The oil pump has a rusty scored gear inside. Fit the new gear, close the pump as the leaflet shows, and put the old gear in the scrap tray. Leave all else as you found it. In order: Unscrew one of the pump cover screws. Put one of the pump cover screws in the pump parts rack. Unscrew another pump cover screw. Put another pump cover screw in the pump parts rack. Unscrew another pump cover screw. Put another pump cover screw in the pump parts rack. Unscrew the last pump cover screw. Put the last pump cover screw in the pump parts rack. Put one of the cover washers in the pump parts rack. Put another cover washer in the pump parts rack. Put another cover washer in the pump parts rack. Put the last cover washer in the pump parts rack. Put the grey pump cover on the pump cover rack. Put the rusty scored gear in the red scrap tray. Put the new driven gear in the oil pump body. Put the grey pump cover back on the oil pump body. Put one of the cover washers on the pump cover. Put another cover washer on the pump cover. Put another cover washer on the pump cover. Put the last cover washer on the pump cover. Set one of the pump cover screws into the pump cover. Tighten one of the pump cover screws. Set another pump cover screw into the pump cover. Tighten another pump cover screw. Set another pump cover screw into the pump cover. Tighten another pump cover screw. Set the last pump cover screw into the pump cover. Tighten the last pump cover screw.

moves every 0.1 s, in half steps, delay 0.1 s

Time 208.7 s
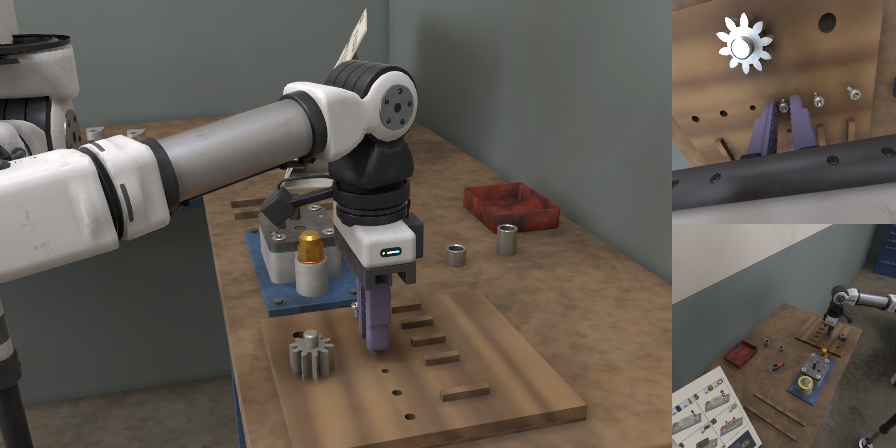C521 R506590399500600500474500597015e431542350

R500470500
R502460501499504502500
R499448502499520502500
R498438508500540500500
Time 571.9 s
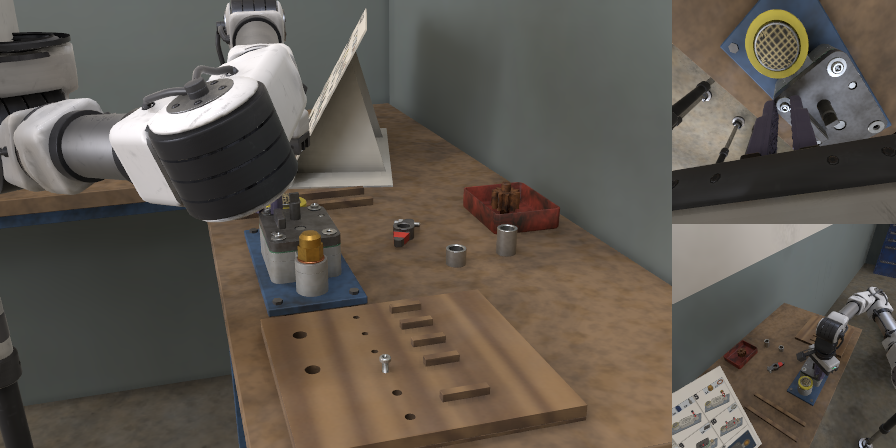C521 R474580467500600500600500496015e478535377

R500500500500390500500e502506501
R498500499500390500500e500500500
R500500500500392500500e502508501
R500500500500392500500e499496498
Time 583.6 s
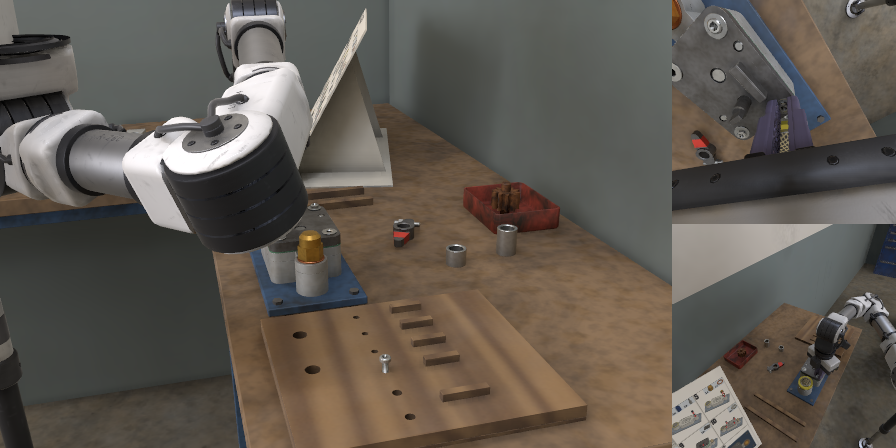C521 R474580467500600500402500517010e480542379

R500500500500546500500
R500500500500568500500
R500500500500588500500
R500500500500602500500
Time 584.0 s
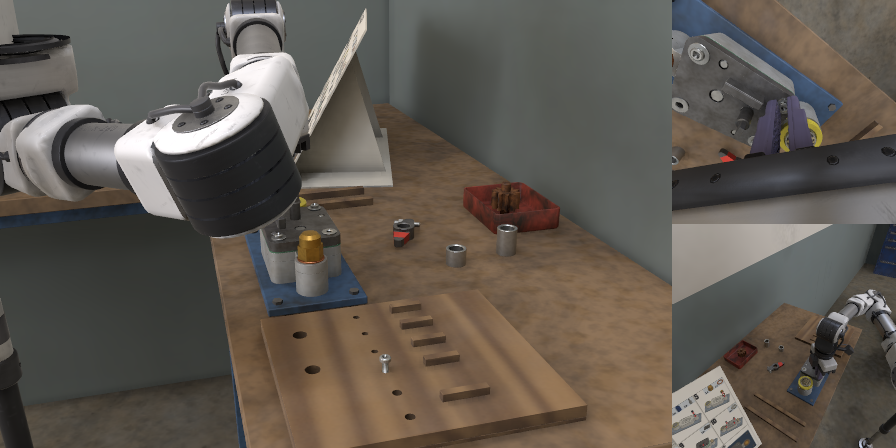C521 R474580467500600500416500554010e479538378

R500500500500608500500e483448493
R500500500500610500500e481444495
R500500500500610500500
R500500500500610500500
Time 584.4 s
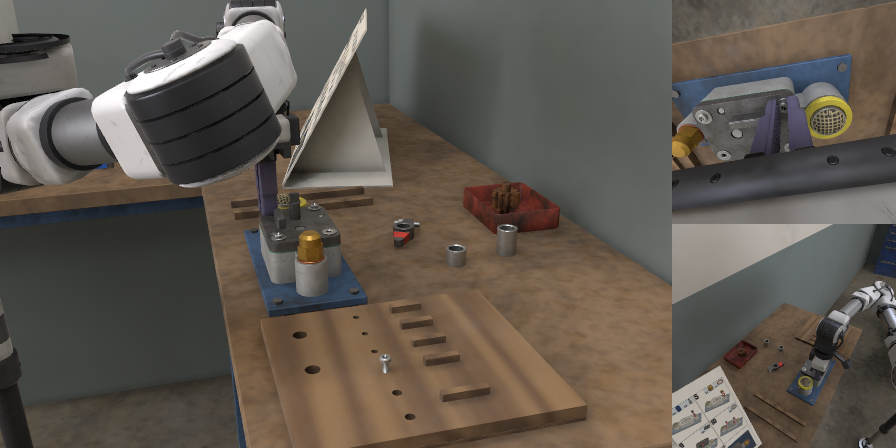C521 R474580466500600500479500598010e476528376

R500500500500608500500
R500500500500608500500
R500500500500610500500e491476502
R500500500500610500500e493486502
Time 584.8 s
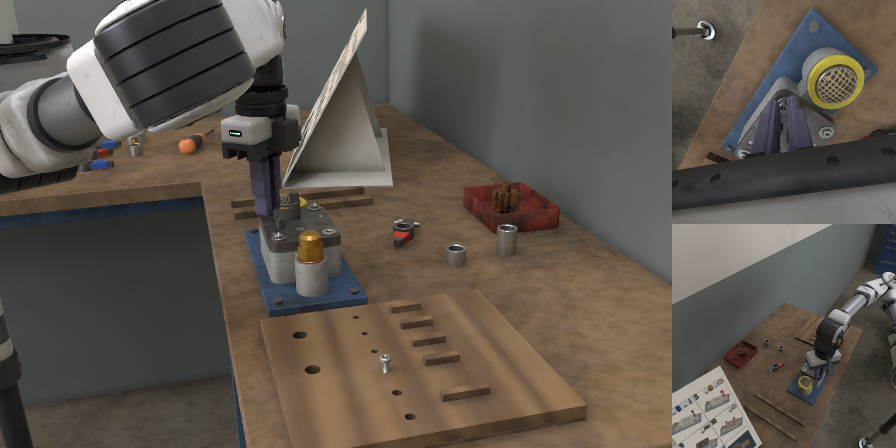C521 R474580466500600500555500583010e471518376

R500500500500608500500e500502500
R500500500500610500500e498494501
R500500500500610500500e502502501
R500500500500610500500e502500501
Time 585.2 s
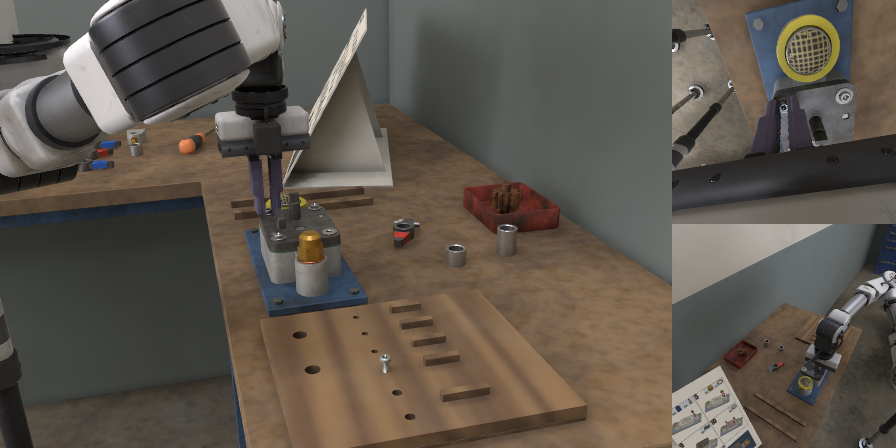C521 R474580466500600500600500508010e471516376

R498500499500610500500e504506501
R498500501500610500500e498496501
R498500501500608500500e499502502
R498500501500608500500e498496501
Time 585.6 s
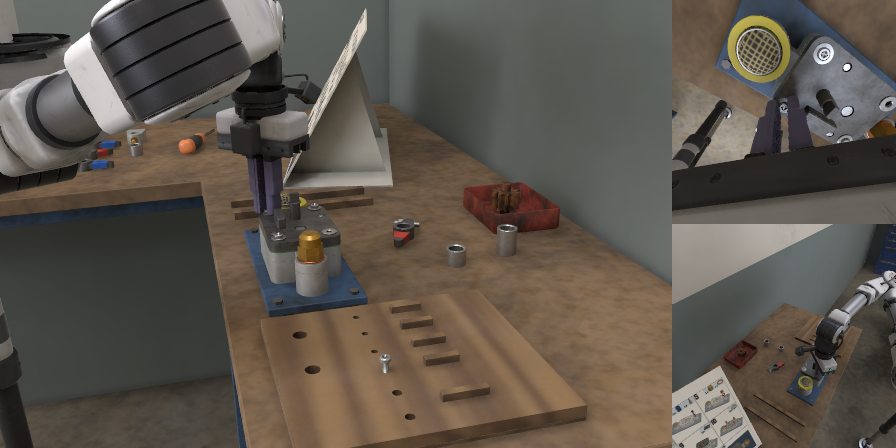C521 R474580467500600500576500435010e471516377

R499500502500610500500e502500501
R498500499500610500500e504508499
R498500501500610500500e502502501
R499500502502610501500e500500500
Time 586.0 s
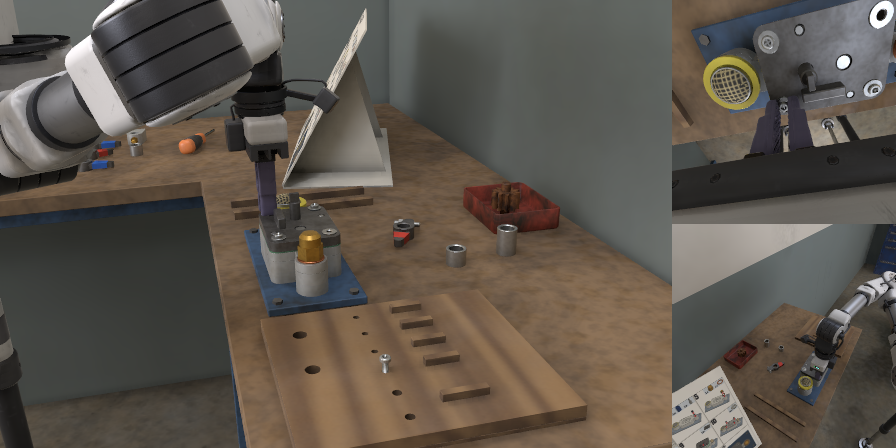C521 R474580467500600500506500400010e471516377

R499500502502610501500e498496499
R500500500500608500500e500500500
R500502500500600500500e500500500
R500502500500586500500e496488501
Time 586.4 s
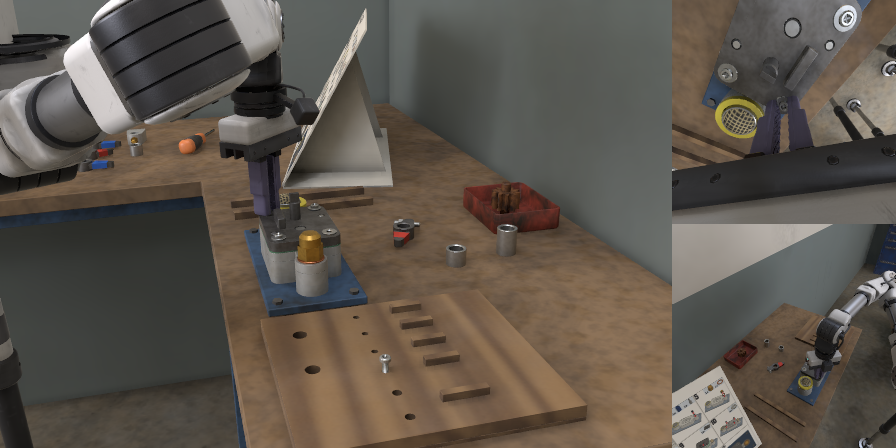C521 R474580467500600500441500419010e471516377

R500502500500564500500
R501502498500542500500
R501502498499522502500
hold
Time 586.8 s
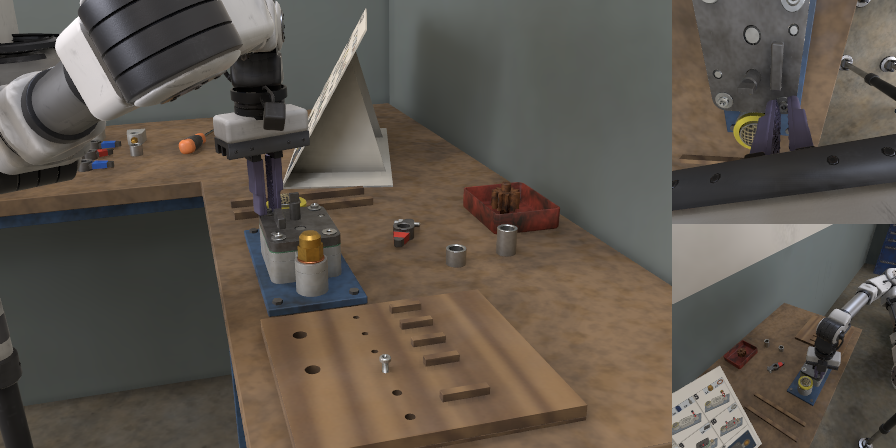C521 R474580467500600500414501450010e469513377

hold
R500500500
hold
R500498500
R501496498
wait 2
R500496500501500498515
R500496500501500498505
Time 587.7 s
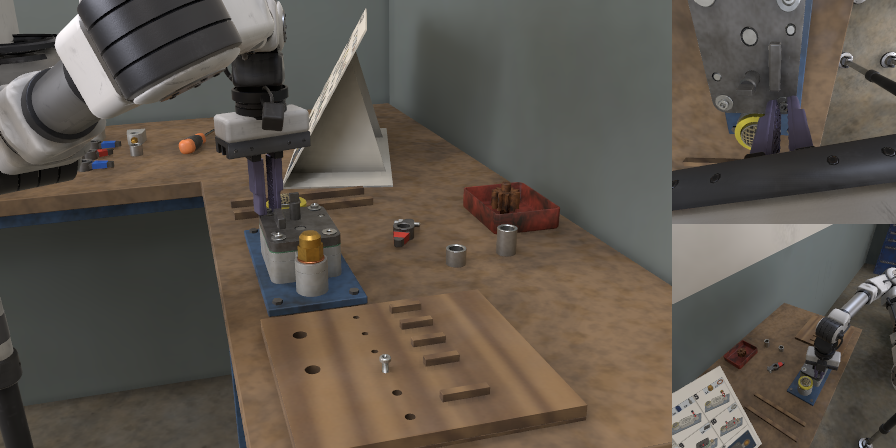C521 R474580467500600500413500451010e469512377

hold
hold
hold
hold
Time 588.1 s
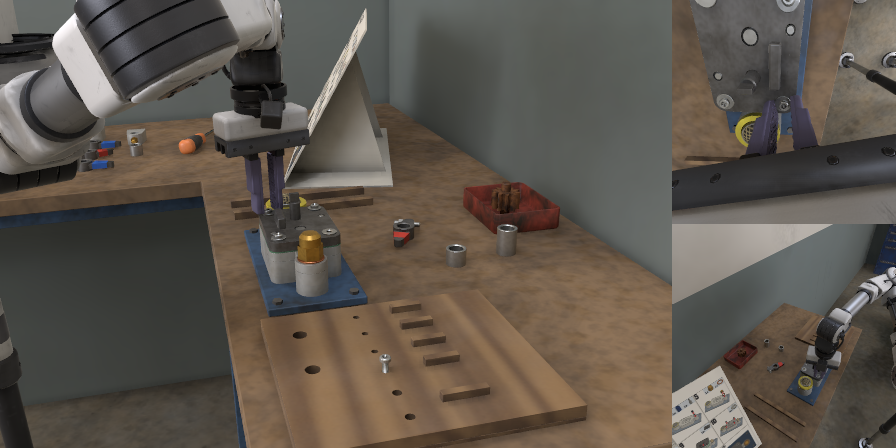C521 R474580467501600500413501451015e469512377

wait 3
R500500500500498500500
R500500500500488500500
R500500500500476500500
R501500498500454500500
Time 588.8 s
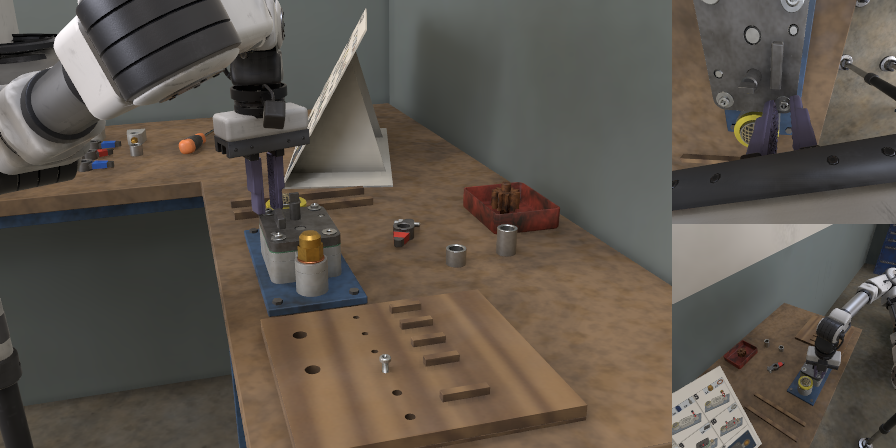C521 R474580467500600500416501446015e469513377

R501500498500432500500
R498500499500412500500e523548500
R498502501498398499500e526554503
R499502502498392499500e524554505
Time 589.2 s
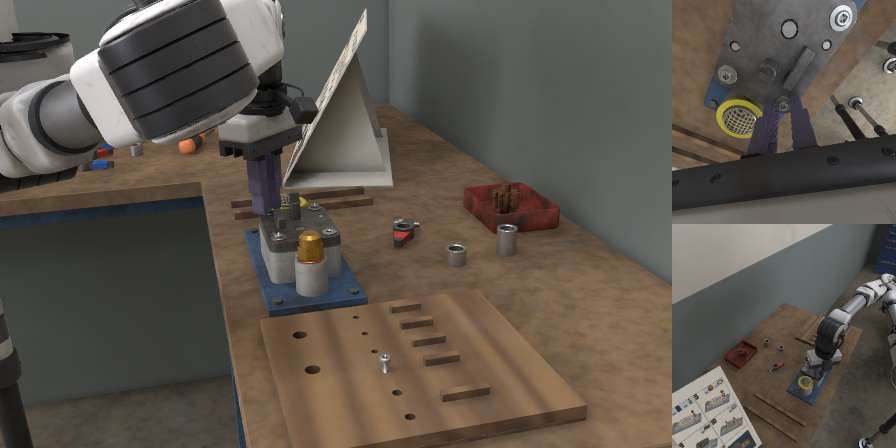C521 R474579467500600500455500410015e472519376

R500502500500392500500
R500500500500392500500
R500502500500392500500
R502502501500400500500
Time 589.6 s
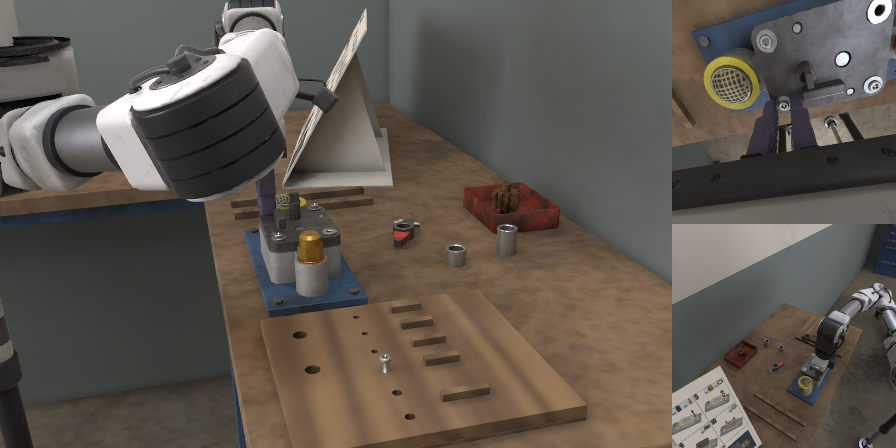C521 R474580467500600500533500405015e476530377

R502502501500416500500e503504503
R500502500500438500500e496486499
R500502500498458499500
R500502500500478500500
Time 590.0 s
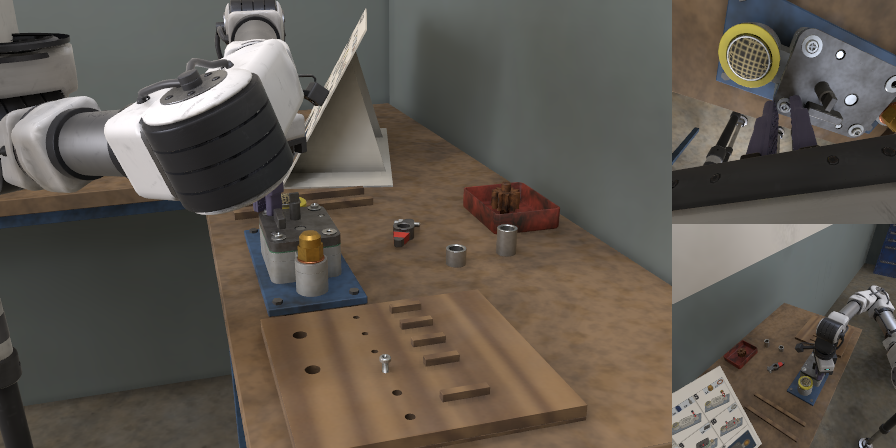C521 R474580467500600500579500439015e478533377

hold
hold
R500502500500502500485
hold
hold
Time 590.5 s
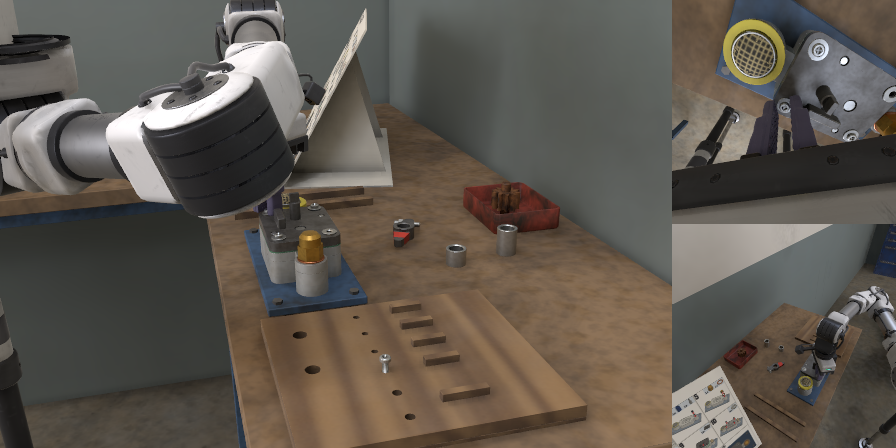C521 R474580467500600500581500442015e478534377

hold
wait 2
R499502502500502500500
R499502502500512500500
R499502502500526500500
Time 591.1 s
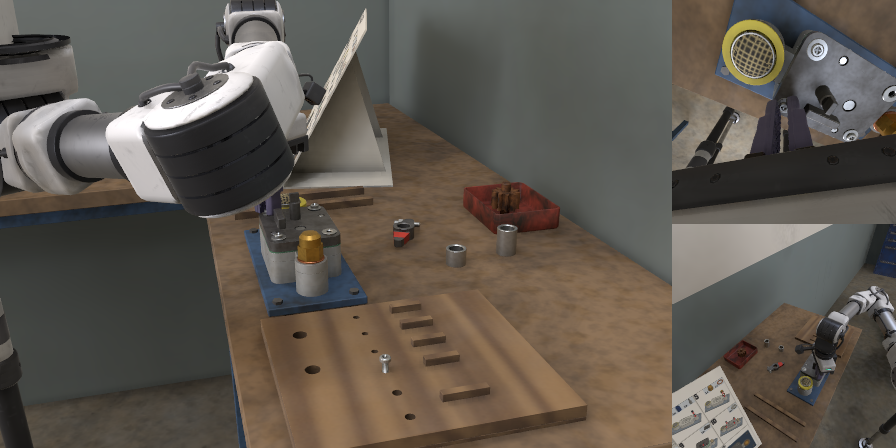C521 R474580467500600500581500441010e478533377

R500502500500548500500
R498502499500568500500
R498502499500590500500
R499502502500604500500
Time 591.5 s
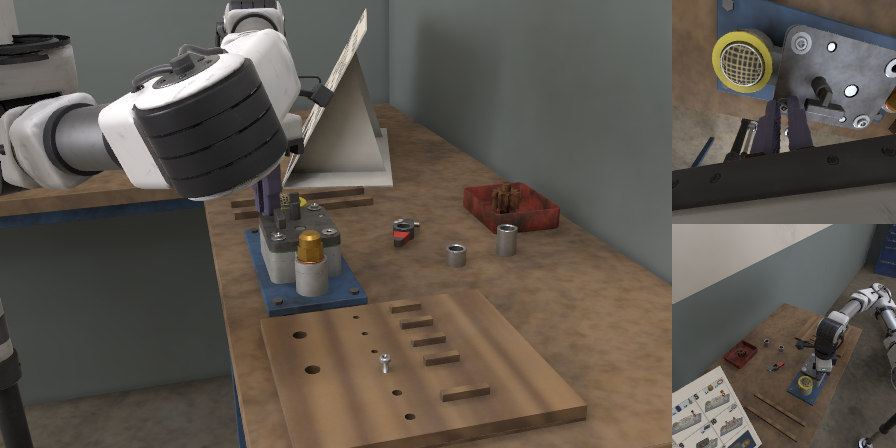C521 R474580467500600500559500419010e476529377

R499500502500610500500e482456497
R499500502502610501500e482456499
R500500500502610501500e479452500
R500500500500608500500e491478502
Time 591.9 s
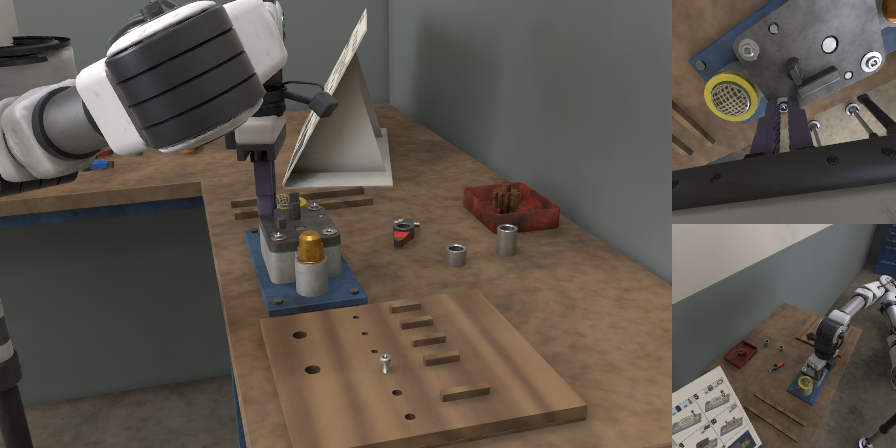C521 R474580467500600500477500403010e471517376

R500500500500600500500e498492501
R500500500500586500500e493482502
R500500500500564500500
R500500500500542500500
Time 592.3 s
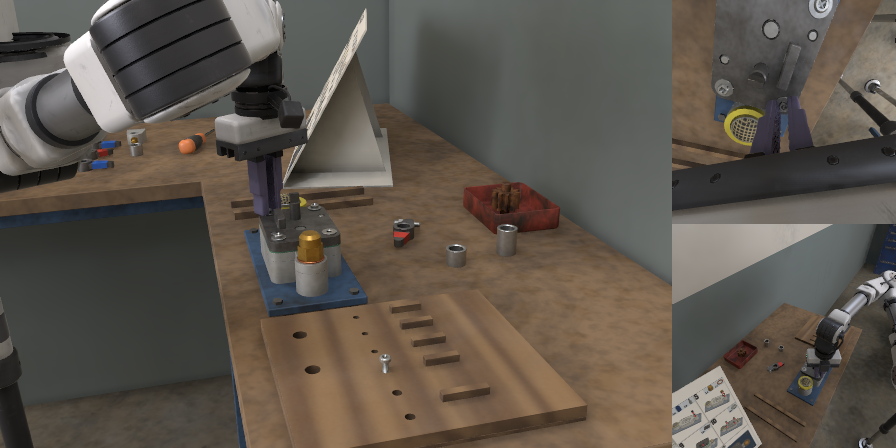C521 R474580467500600500425501434010e471515377

R500500500500522500500
hold
hold
R500500500500500500514
